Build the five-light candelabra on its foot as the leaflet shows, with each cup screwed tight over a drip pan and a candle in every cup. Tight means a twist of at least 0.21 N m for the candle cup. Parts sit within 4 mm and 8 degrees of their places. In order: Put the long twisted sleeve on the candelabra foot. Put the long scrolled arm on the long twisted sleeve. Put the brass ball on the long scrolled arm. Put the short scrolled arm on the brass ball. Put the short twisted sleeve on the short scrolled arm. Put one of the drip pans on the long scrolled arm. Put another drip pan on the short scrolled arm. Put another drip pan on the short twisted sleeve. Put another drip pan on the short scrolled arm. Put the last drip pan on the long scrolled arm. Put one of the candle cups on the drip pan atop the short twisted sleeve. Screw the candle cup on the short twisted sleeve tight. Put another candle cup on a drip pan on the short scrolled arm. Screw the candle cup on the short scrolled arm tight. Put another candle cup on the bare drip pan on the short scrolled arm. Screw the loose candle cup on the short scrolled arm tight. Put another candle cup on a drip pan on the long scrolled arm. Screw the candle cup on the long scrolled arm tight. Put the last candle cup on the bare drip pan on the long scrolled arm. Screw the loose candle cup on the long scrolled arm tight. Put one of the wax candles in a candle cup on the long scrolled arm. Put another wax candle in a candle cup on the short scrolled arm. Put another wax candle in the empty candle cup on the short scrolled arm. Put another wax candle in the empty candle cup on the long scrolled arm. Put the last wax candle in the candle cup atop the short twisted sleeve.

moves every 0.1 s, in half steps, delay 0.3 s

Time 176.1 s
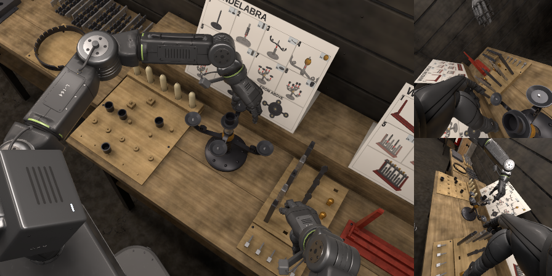C563 R547715306500600500482500598081t513490603i518589604m503589605r489590602l476588586e526665215 L527730392501600500423501563063t512503605i517416606m503440601r492466555l482467550e436684403

hold
L494500500500496500500t500497501i500501500m500503500
L489504501500482500500t500493502m500502500
L480506501500468500500t501500500i500497499m500499500e468480512
L475508502499460499500t500498500i500500499m500503500
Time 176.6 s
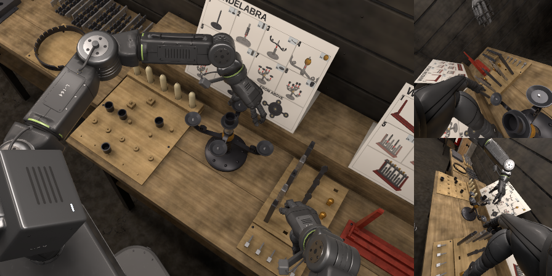C563 R547715306500600500482500598081t513490603i518589604m503589605r489590602l476588586e526665215 L527730392501600500422501562081t512509604i520417606m505413606r492466555l482467550e436684403

L472510505499456499500t500496500i500504499m500509500
L472510505499454499500t500494500i500507499m500511499
L472510505499454501500t500492500i501506499m500511500
L473510503499456501500t500490500i501506499m500505500
L475510504499456501500t500493500i500505500m500505500
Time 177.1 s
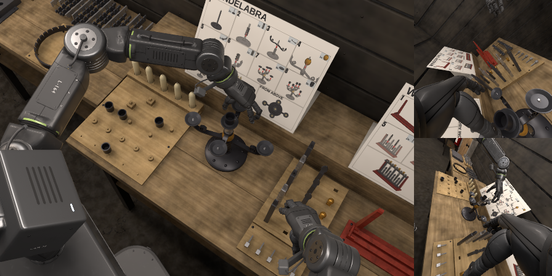C563 R546715306500600500482499598081t513490603i518589604m503589605r489590602l476588586e526665214 L522732393501600500407501538068t513502605i519423606m505421605r492466555l482467550e427680406

L476510503500456500500t500495500i500504500m500505500e484464497
L478508504500460500500t500496500i500505500m500505500e488466495
L483504501500474500500t500496500m500505500
Lt500496500i500503500
Lt500493499i500503499m500504499
